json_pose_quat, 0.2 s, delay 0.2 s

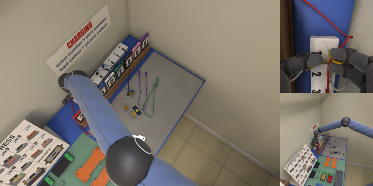R 697 -1023 880, 10 -10 -99, 71 -69 14, 11, tips 0 -18 159, 15 15 160, -15 15 160. Base. Camera 427 -610 1880, -8 -35 -94, -98 19 1
{"arm": {"position": [0.697, -1.023, 0.880], "rotation": [0.066, 0.920, 0.387, 0.025], "gripper": 0.011, "thumb": [0.000, -0.018, 0.159], "index": [0.015, 0.015, 0.160], "middle": [-0.015, 0.015, 0.160]}, "base": [0.000, 0.000, 0.000]}

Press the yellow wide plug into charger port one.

{"arm": {"position": [0.698, -1.022, 0.870], "gripper": 0.010, "thumb": [0.000, -0.017, 0.159], "index": [0.015, 0.015, 0.159]}}
